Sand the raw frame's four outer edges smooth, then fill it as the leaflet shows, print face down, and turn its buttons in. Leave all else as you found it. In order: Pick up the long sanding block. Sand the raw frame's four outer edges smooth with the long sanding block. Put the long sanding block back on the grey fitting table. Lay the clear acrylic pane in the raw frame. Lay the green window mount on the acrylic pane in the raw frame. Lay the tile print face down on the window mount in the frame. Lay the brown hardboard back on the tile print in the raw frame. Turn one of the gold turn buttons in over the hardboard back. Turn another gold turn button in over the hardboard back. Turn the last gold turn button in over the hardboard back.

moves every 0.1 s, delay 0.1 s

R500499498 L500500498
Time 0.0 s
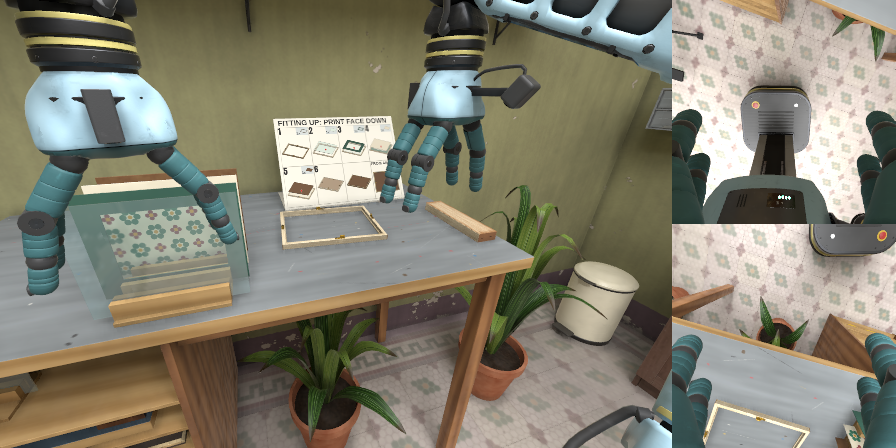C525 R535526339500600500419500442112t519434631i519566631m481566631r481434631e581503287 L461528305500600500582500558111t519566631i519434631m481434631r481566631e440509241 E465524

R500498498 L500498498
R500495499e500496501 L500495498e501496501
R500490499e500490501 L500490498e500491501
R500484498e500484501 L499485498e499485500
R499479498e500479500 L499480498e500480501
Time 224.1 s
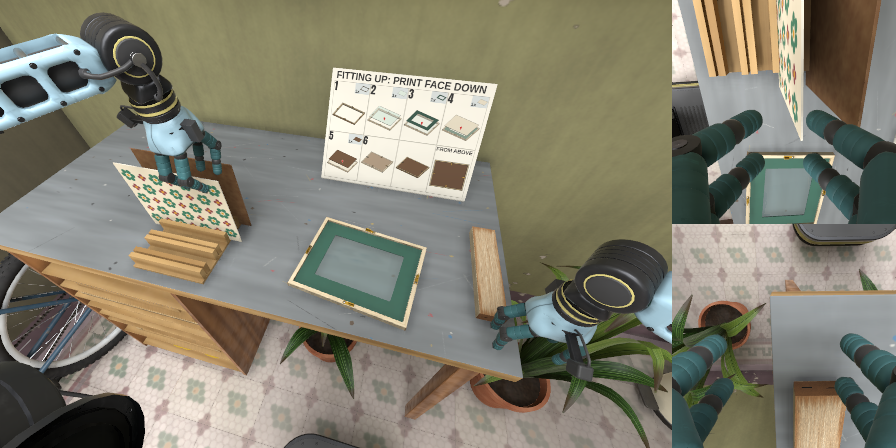C549 R587627295500600500403500525080t519452631i519548631m481548631r481452631e628564231 L438583356505599511529488595030t519523631i519477631m481477632r481523631e392535287 E514549

L439496525494497504500
L445496522494498504500
L456497518495498503500
L470498512
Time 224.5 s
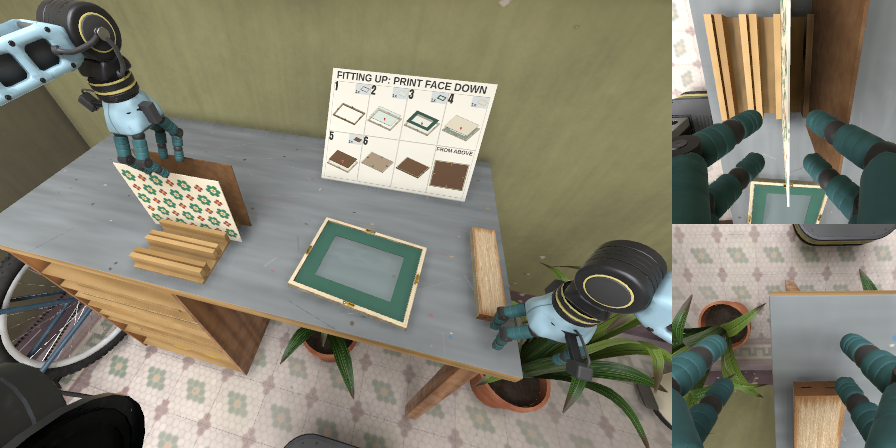C549 R587627295500600500403500525080t519452631i519548631m481548631r481452631e628564231 L417582365502600503526497597030t519523631i519477631m481477632r481523631e394534290 E514549

hold
hold
L498499499
hold
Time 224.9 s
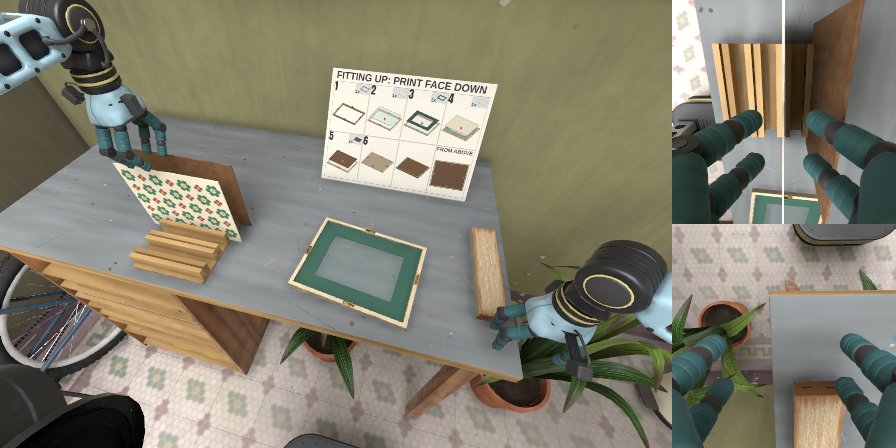C549 R587627295500600500403500525080t519452631i519548631m481548631r481452631e628564231 L409582368501600500525500597030t519523631i519477631m481477632r481523631e397534292 E514549

L500499499500500501500
hold
hold
L501513499
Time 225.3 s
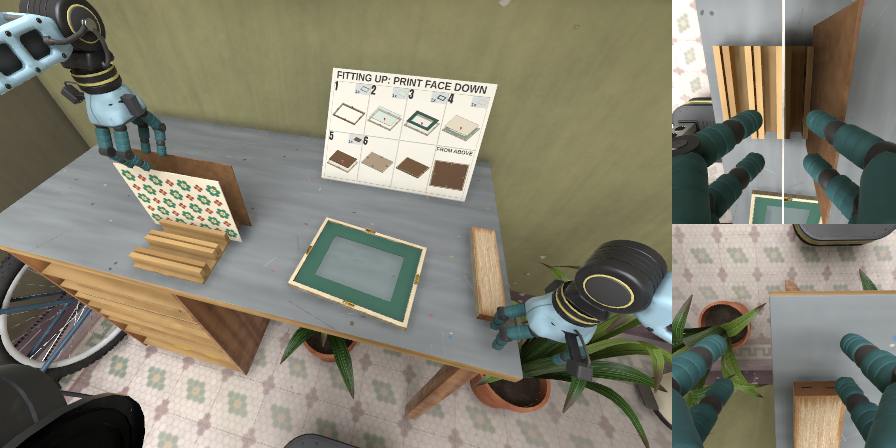C549 R587627295500600500403500525080t519452631i519548631m481548631r481452631e628564231 L409582368500600500525500597030t519523631i519477631m481477632r481523631e397534292 E514549

L501525498
L501528498
L500523498t500494500i500506500m500507500r500493500
L500514499t500488500i500512500m500512500r500487500
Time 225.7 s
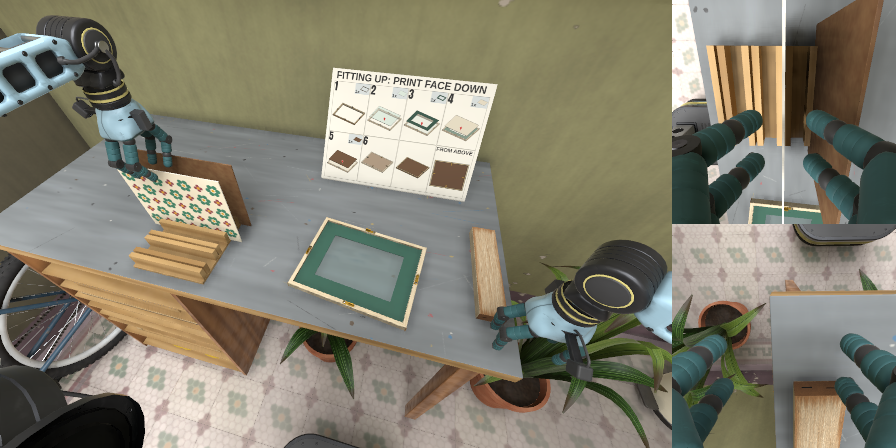C549 R587627295500600500403500525080t519452631i519548631m481548631r481452631e628564231 L409589368500600500525500597029t519523631i519477631m481477632r481523631e396536292 E514549

L500507499t500493500i500507500m500507500r500493500
L501502499t500495498i500508497m500509497r500492497
Lt500496500i500504500m500504500r500496500
Lt500495498i500507498m500508497r500492497
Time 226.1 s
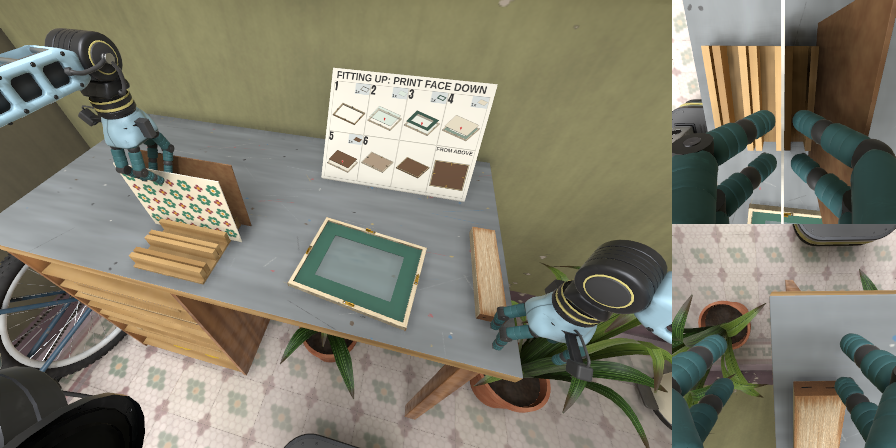C549 R587627295500600500403500525080t519452631i519548631m481548631r481452631e628564231 L409592368500600500525500597011t519514631i519486631m481487631r481513631e396537292 E514549

Lt500498501i500502501m500503501r500498501
Lt500496501i500503501m500503501r500497501
Li500502501m500502501
Lt500495500i500504500m500504500r500496500
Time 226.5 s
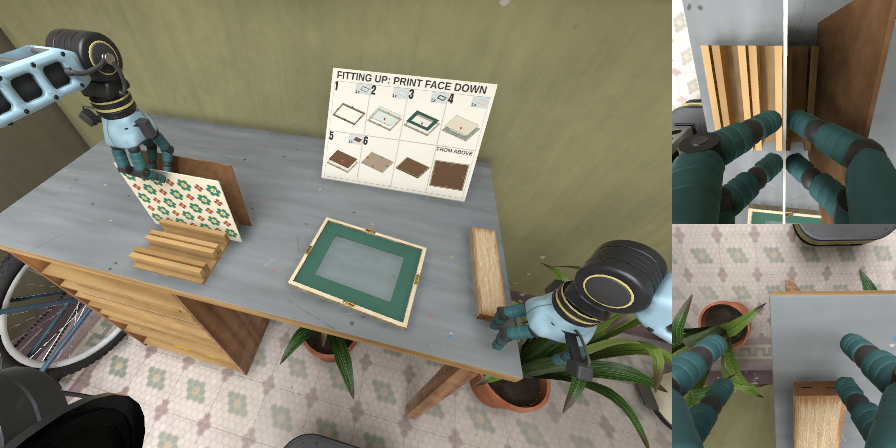C549 R587627295500600500403500525080t519452631i519548631m481548631r481452631e628564231 L409592368500600500525500597001t519509631i519491631m481492631r481509631e396537292 E514549

L500498498t500499500i500505500m500500499r500500499
L500493499t500494497i500508497m500509496r500492496
L500485499t500489494i500515492m500517491r500484492
L500474499t500485492i500521488m500523488r500478488
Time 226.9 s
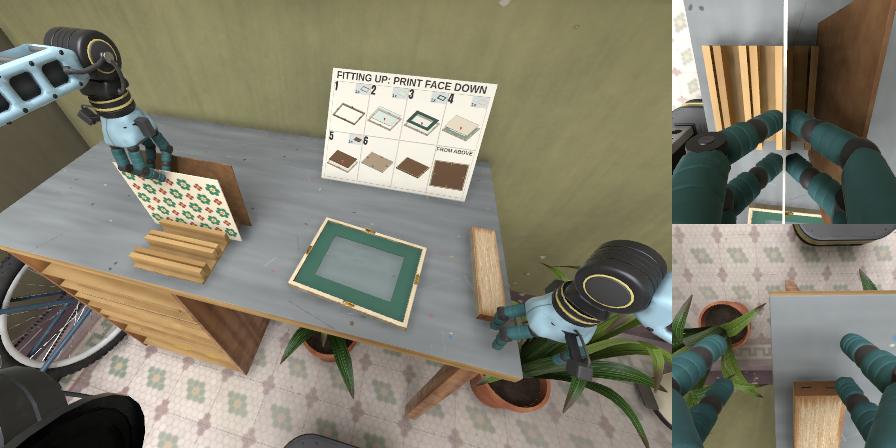C549 R587627295500600500403500525080t519452631i519548631m481548631r481452631e628564231 L409591368500600500525500597000t519507631i519493631m481493631r481507631e396537292 E514549

L503467498i500520488m500521488
L514469495
L528477493501499500500
L544488490502498500500
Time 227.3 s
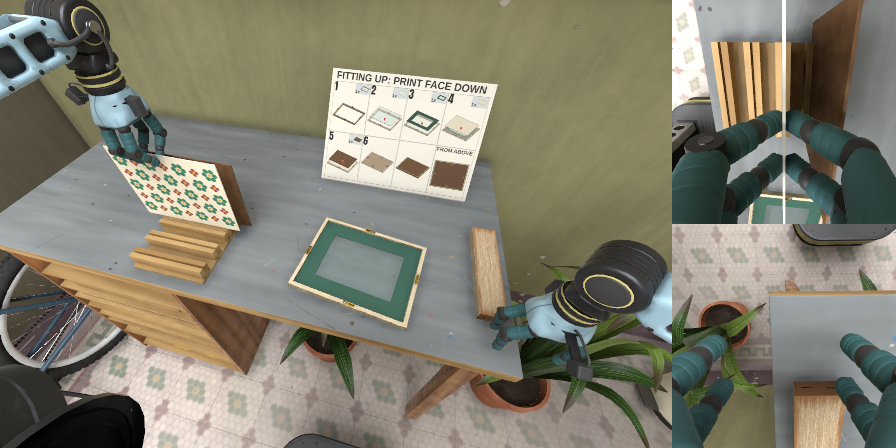C549 R587627295500600500403500525080t519452631i519548631m481548631r481452631e628564231 L412581368500600500525500597000t519506631i519494631m481494631r481506630e397534292 E514549

L556496488502498500500
L562501486502498500500
L565503485503498499500
L565502485
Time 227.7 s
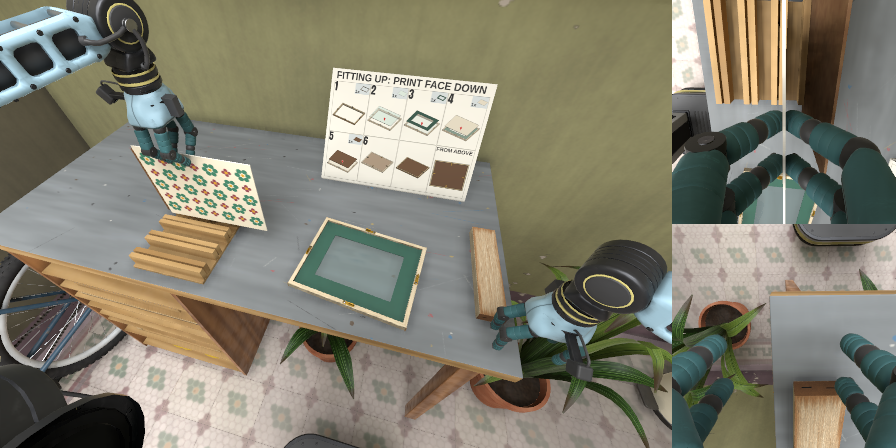C549 R587627295500600500403500525080t519452631i519548631m481548631r481452631e628564231 L431580364499600503522497597000t519506631i519494631m481494631r481506630e398533293 E514549

L565503485503498498500e516490512
L565503485503498498500e520488514
L566503485503498498500e523488515
L565503485503499498500e527488517
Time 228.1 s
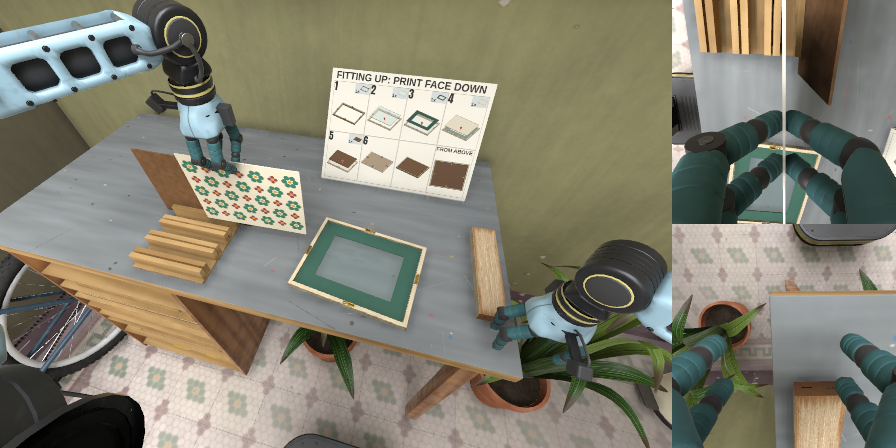C549 R587627295500600500403500525080t519452631i519548631m481548631r481452631e628564231 L453581360500600507520493598000t519506631i519494631m481494631r481506630e402530297 E514549

L565503485503499498500
L565503485503498498500
L565503485
L565503485503498498500
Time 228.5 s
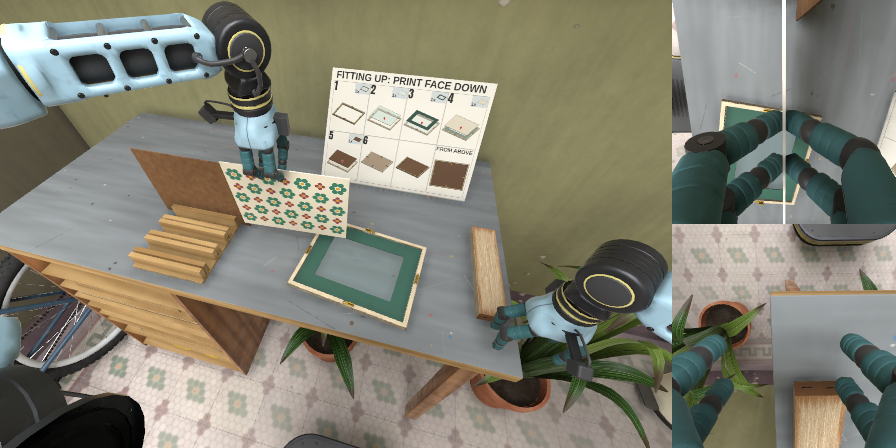C549 R587627295500600500403500525080t519452631i519548631m481548631r481452631e628564231 L476582355501599511518489598000t519506631i519494631m481494631r481506630e412525303 E514549

L565503485
L565503485503498498500
L564504485503498499500e550493512
L559506486503499498500e548495509
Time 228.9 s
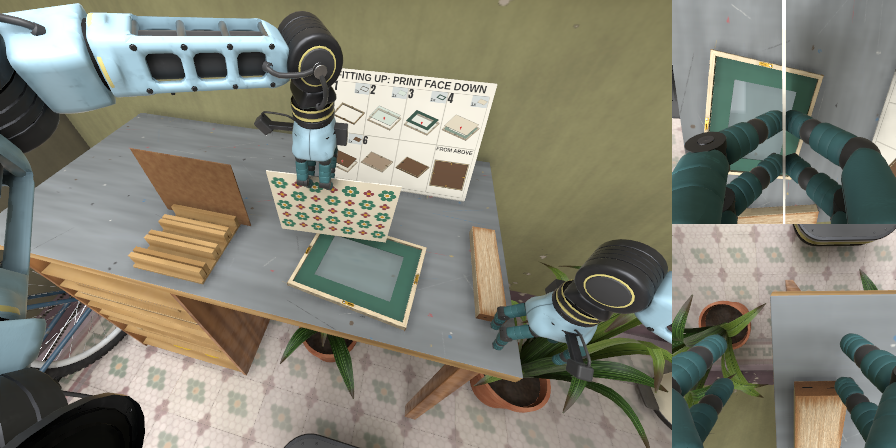C549 R587627295500600500403500525080t519452631i519548631m481548631r481452631e628564231 L498583351501599514516486598000t519506631i519494631m481494631r481506630e427523309 E514549

L550508488503499498500
L533510492
L517510496
L505508498
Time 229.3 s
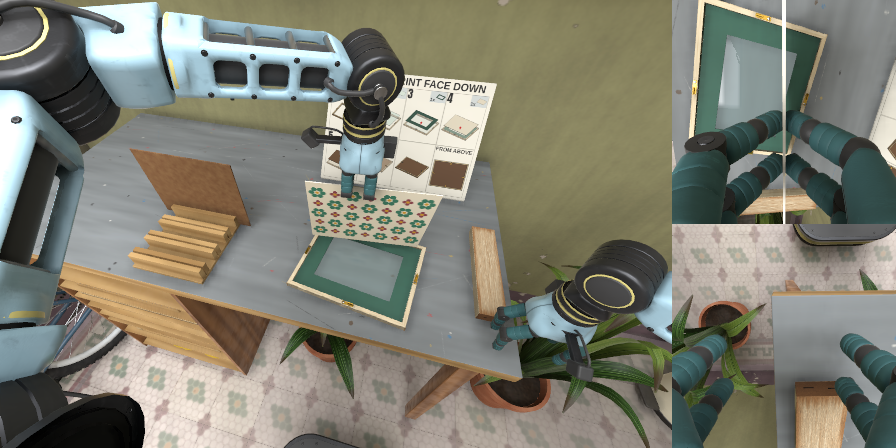C549 R587627295500600500403500525080t519452631i519548631m481548631r481452631e627564231 L514586347501599517514483597000t519506631i519494631m481494631r481506630e441521311 E514549

hold
hold
Lt500487493i500520487r500480489
hold
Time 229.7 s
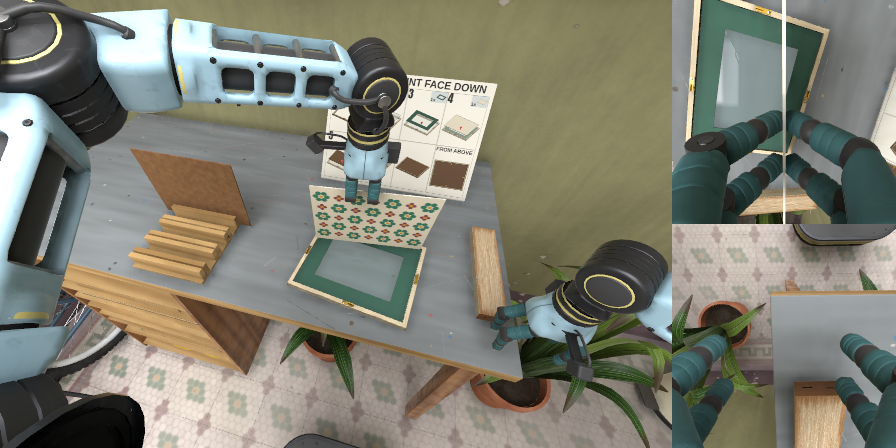C549 R587627295500600500403500525080t519452631i519548631m481548631r481452631e628564231 L515588347502599517514483597000t519506631i519494631m481494631r481506630e443522312 E514549

hold
hold
L498499499
L497499499
hold
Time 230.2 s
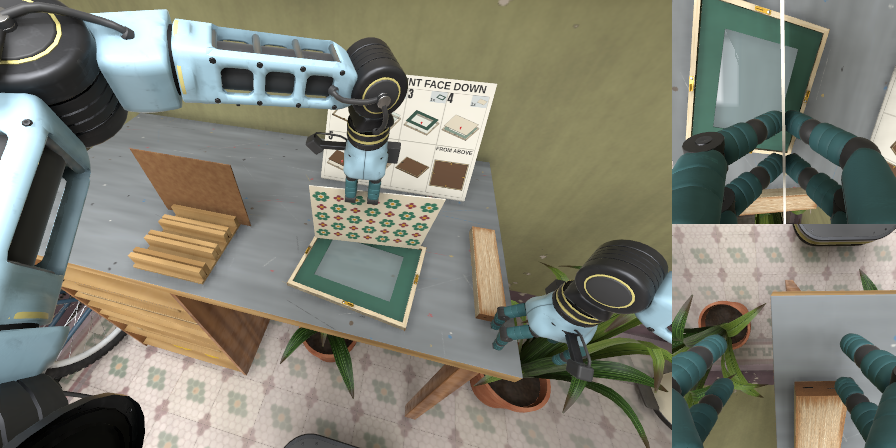C549 R587627295500600500403500525080t519452631i519548631m481548631r481452631e628564231 L515588347502599517514483597000t519505630i519493630m481494631r481506630e442522312 E514549

hold
hold
L499504500500501499500
L499508500501502498500
L499511499501502498500
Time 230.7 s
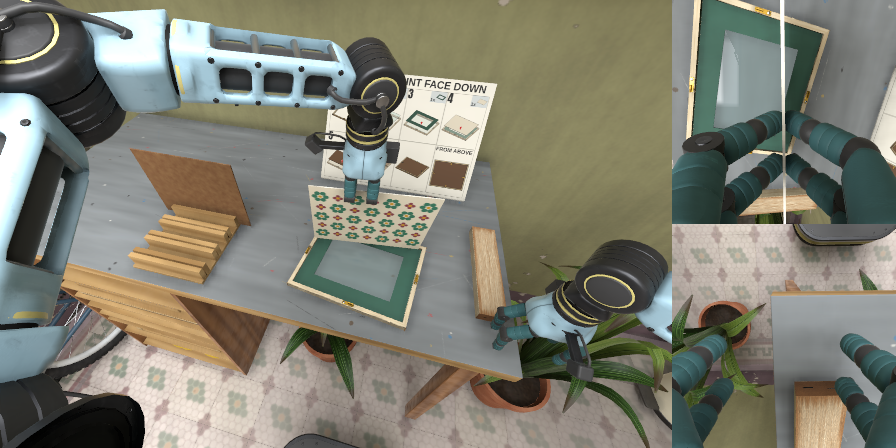C549 R587627295500600500403500525080t519452631i519548631m481548631r481452631e628564231 L515588347503599517515483597000t519505630i519493630m481494631r481506630e442522312 E514549

L499510499
L499507499
L499503501500501499500
L500501506500504499500
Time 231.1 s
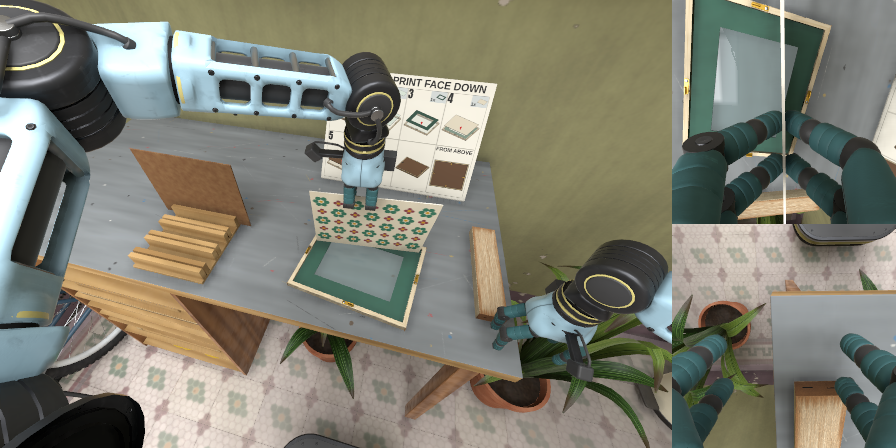C549 R587627295500600500403500525080t519452631i519548631m481548631r481452631e628564231 L515591348504598518516482597000t519505630i519493630m481494631r481506630e441524312 E514549

L501500511500508499500
L502499516500511500500
L503499518500512500500
L503500519500512500500
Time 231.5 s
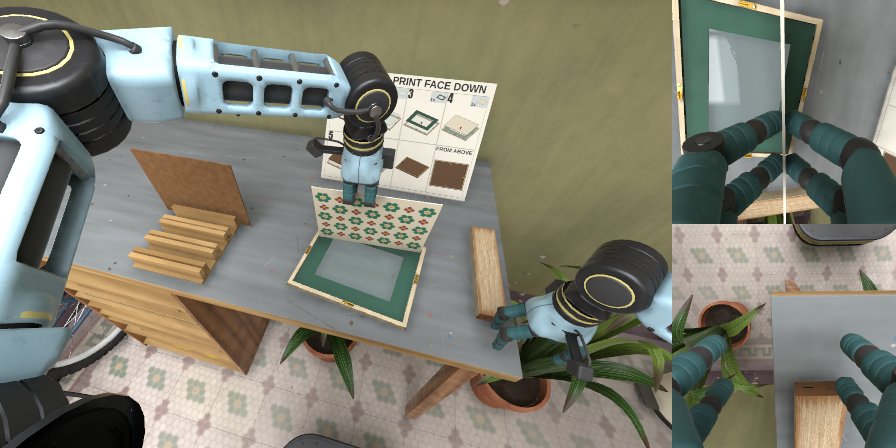C549 R587627295500600500403500525080t519452631i519548631m481548631r481452631e628564231 L515592350506598517522482596000t519505630i519493630m481494631r481506630e442526313 E514549

L503501517501511500500
L502501514501509500500
L501501510501506499500
L501500507
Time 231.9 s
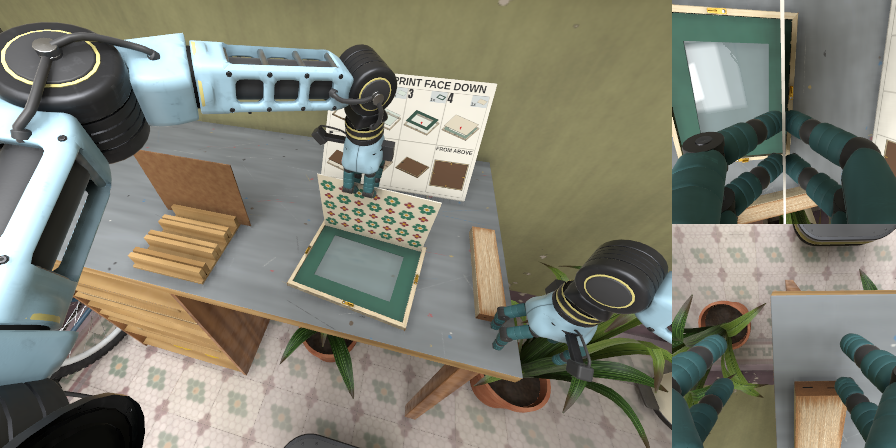C549 R587627295500600500403500525080t519452631i519548631m481548631r481452631e628564230 L517592357508598516536482592000t519505630i519493630m481494631r481506630e444528314 E514549

L500501503501501499500t500491496i500516492m500516492r500484492
L498500497507500499500t500497499i500506498m500506498r500495498
L495500490512498498500t500501500i500499500m500499500r500501500
L493501485512498497500t500503500i500497500m500497500r500503500
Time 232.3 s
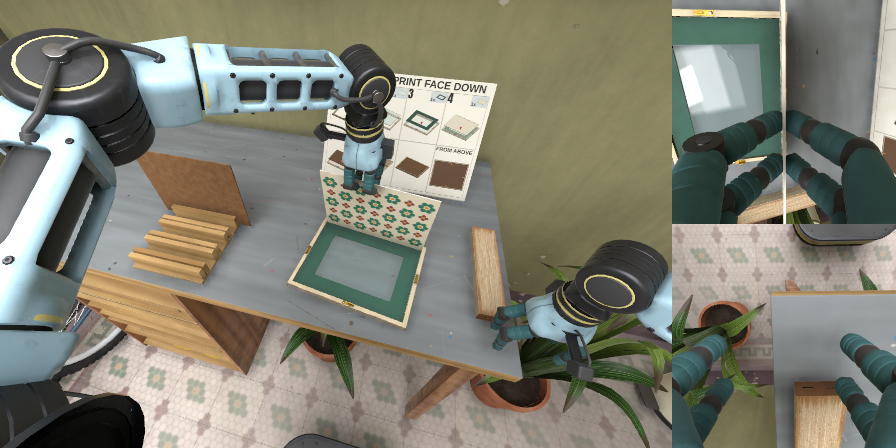C549 R587627295500600500403500525080t519452631i519548631m481548631r481452631e628564230 L517593359509598518538480590000t519506631i519493630m481494631r481507631e444529314 E514549

L492504483508499498500t500499499i500500499m500500499r500500499
L491507481506500498500t500501499i500499499m500499499r500501499
L491510480506500498500t500505500i500495500m500494500r500505500
L490515477505500497500t500519500i500479500m500479500r500518500e486496496
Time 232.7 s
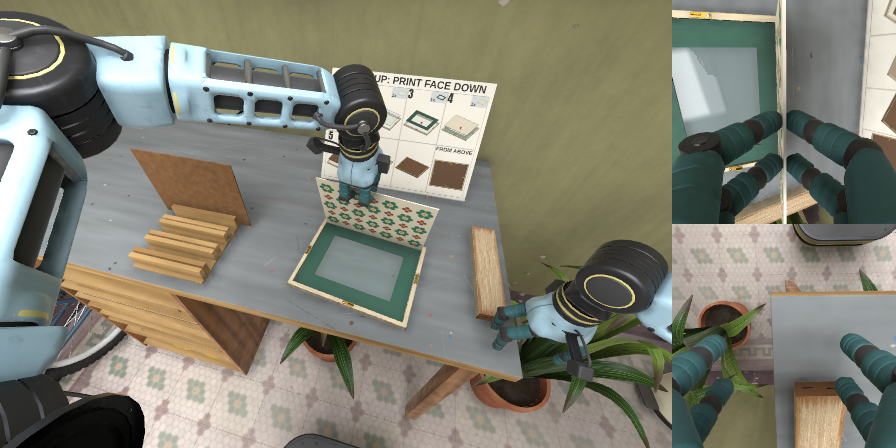C549 R587627295500600500403500525080t519452631i519548631m481548631r481452631e628564231 L515594354512595530536468587000t519508630i519491630m481492631r481509630e438526313 E514549

L489519475503500498500t500509501i500492501m500492501r500507501
L488524473t500514500i500485500m500486500r500514500
L488528472t500520500i500479500m500480500r500521500
L488533472500500500500t500526500i500473500m500474500r500527500
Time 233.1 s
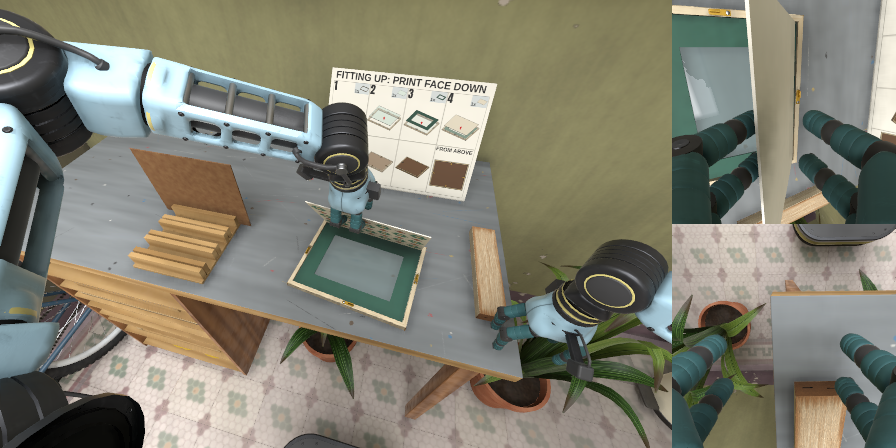C549 R587627295500600500403500525080t519452631i519548631m481548631r481452631e628564231 L512600346514593535535463586028t519522631i519478631m481478631r481521631e433525311 E514549

L488537473i500481500r500521500
L490539477
L492538481
L494536486e506514506
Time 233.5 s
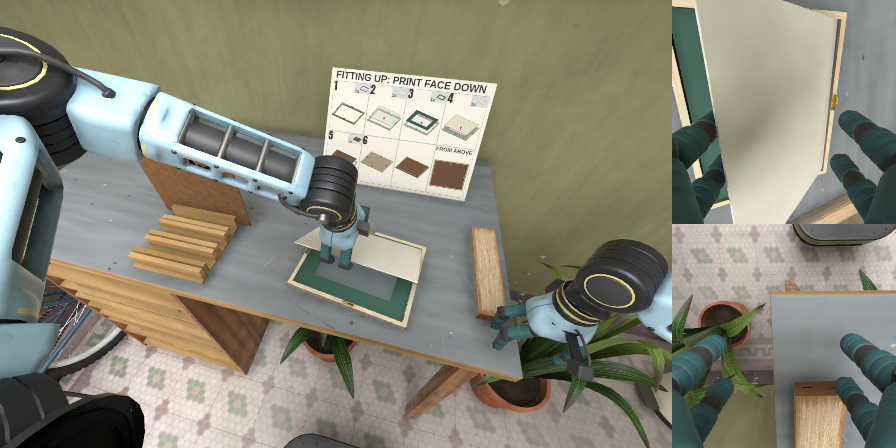C549 R587627295500600500403500525080t519452631i519548631m481548631r481452631e628564231 L508612337514593535535462586077t519547631i519453631m481454631r481546631e431529312 E514549

L495533490
L496526492
L496519493
L496510492
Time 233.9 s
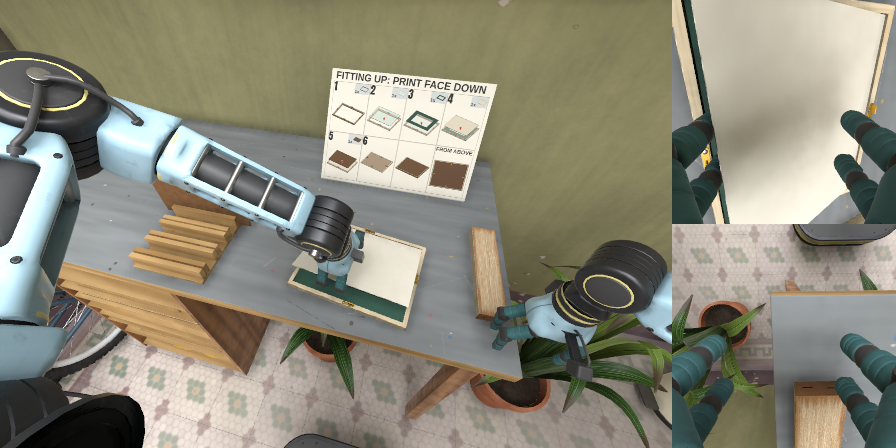C549 R587627295500600500403500525080t519452631i519548631m481548631r481452631e628564231 L507625333514593535535463586079t519548631i519452631m481452631r481548631e433534314 E514549

L495504490
L494501487
L494498486
L495491490
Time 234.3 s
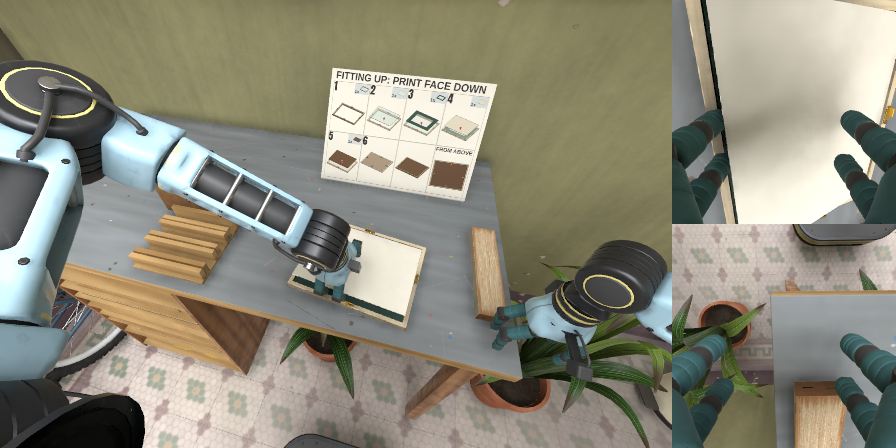C549 R587627295500600500403500525080t519452631i519548631m481548631r481452631e628564231 L505627330514593535535462586079t519548631i519452631m481452631r481548631e433536315 E514549

L496483495t500494500i500506500m500505500r500494500
L491473502499500500500t500488500i500512500m500511500r500488500e487484492
L483466509498499501500t500488500i500512500m500511500r500488500e477481488
L470464517498499501500t500488500i500512500m500511500r500488500
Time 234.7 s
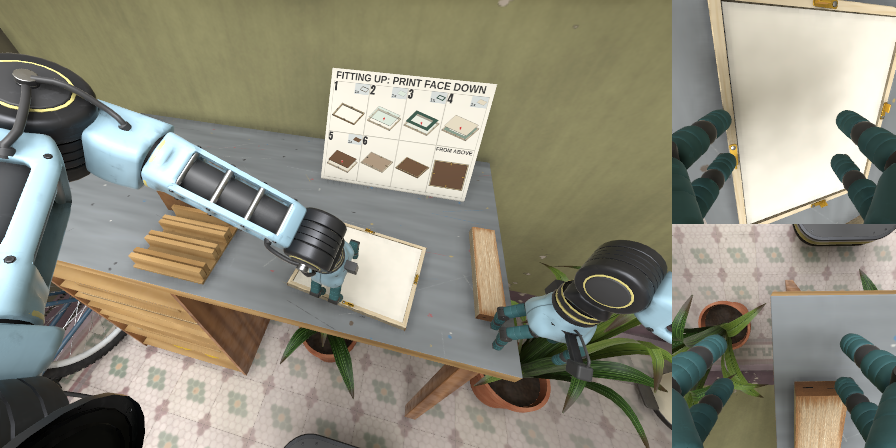C549 R587627295500600500403500525080t519452631i519548631m481548631r481452631e628564231 L504623328514593535535463586069t519542631i519457631m481456631r481543631e430533313 E514549

L459466523497498501500t500488500i500512500m500512500r500488500e450496478
L451468527496498501500t500489500i500512500m500512500r500488500e448504475
L448468529496497501500t500495500i500505500m500510500r500495500
L448469529496497502500t500496500i500505500r500494500
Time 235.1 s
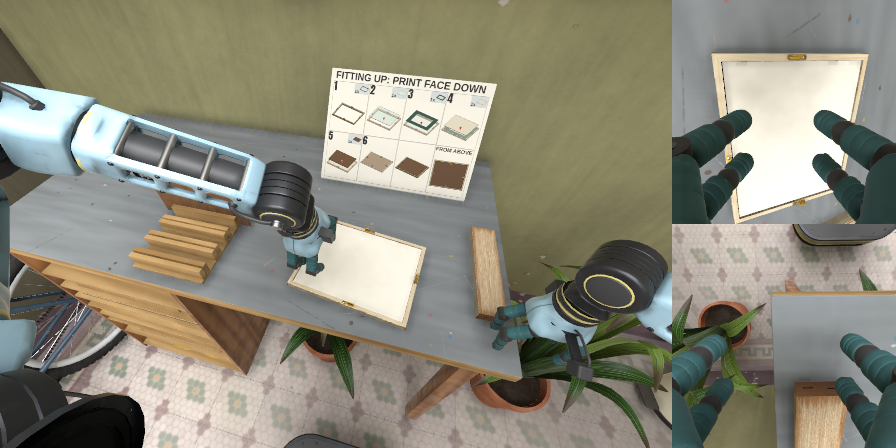C549 R587627295500600500403500525080t519452631i519548631m481548631r481452631e628564231 L491610336513594532534466588039t519527631i519471631m481470631r481529631e414530306 E514549

L449468529496497502500i500504499m500503499r500496499
L449468529496498502500t500493499i500510498m500508498r500490498
L449468529496498502500t500499500i500502500m500501500r500499500
L448469529496498502500t500501500
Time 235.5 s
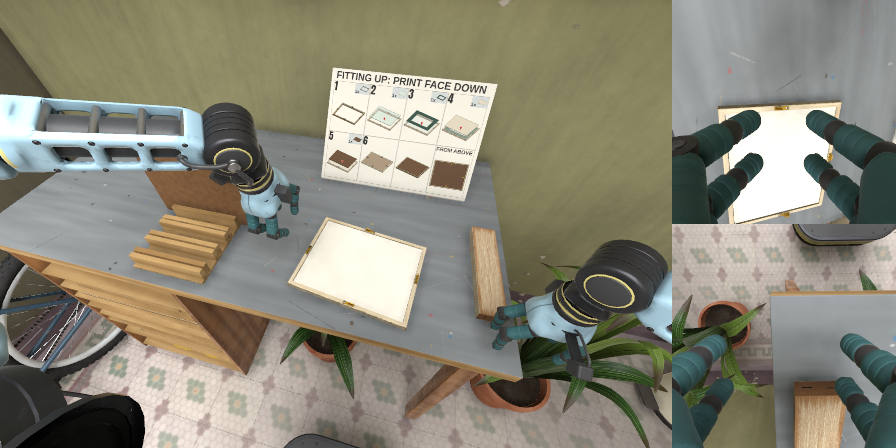C549 R587627295500600500403500525080t519452631i519548631m481548631r481452631e628564231 L474599346511596527532471590028t519522631i519477630m481477631r481522631e401532296 E514549

L448469529496497502500e489499487
L448471529496497502500
L447474529496497503500
L446480531496498503500
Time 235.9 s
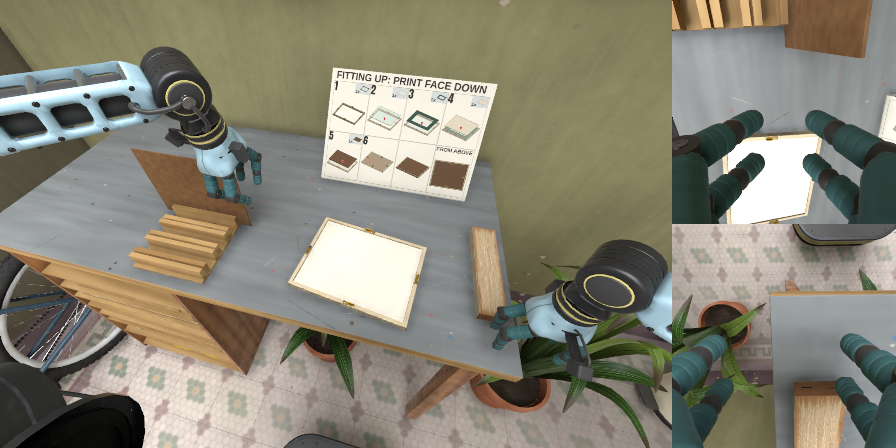C549 R587627295500600500403500525080t519452631i519548631m481548631r481452631e628564231 L458590355509597523530475592028t519523631i519478631m481477631r481523631e396533291 E514549

L444487532496498503500
L443492533496497502500
L442495532496497502500
L442496532497497503500
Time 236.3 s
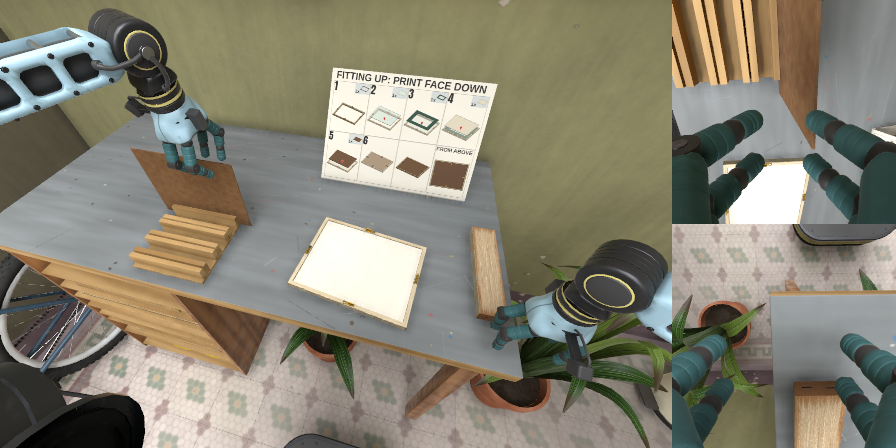C549 R587627295500600500403500525080t519452631i519548631m481548631r481452631e628564231 L437583367507598517528482594029t519523631i519477631m481477631r481523631e395533291 E514549

L443496531497497503500e517495517
L452496527497497503500
L463497520
L478498511
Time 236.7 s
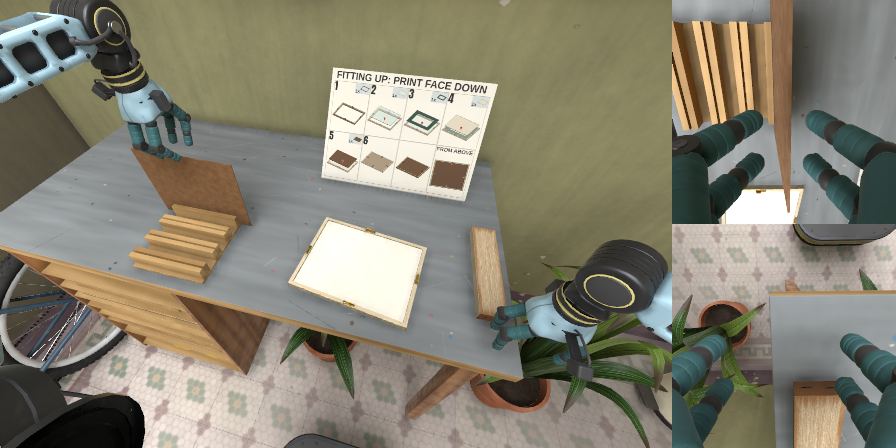C549 R587627295500600500403500525080t519452631i519548631m481548631r481452631e628564231 L418582378505599512525487596029t519523631i519477631m481477631r481523631e400532296 E514549

hold
hold
hold
hold
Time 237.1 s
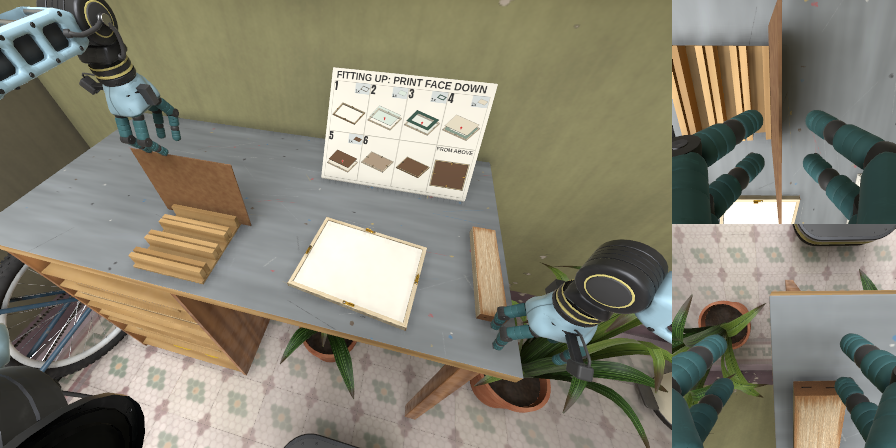C549 R587627295500600500403500525080t519452631i519548631m481548631r481452631e628564230 L412582381503599512525488596029t519523631i519477631m481477631r481523631e403532298 E514549

hold
hold
L501499499
hold
L501499499
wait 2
L501513498
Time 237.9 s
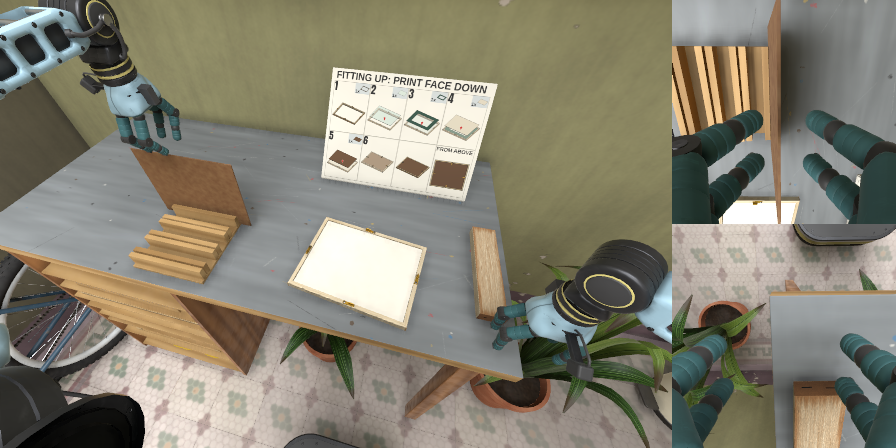C549 R587627295500600500403500525080t519452631i519548631m481548631r481452631e628564231 L412582381503599512525488596029t519523631i519477631m481477631r481523631e403532298 E514549

L501525498
L501528498
L500523499t500494500i500506500m500506500r500494500
L500514499t500488500i500512500m500512500r500488500
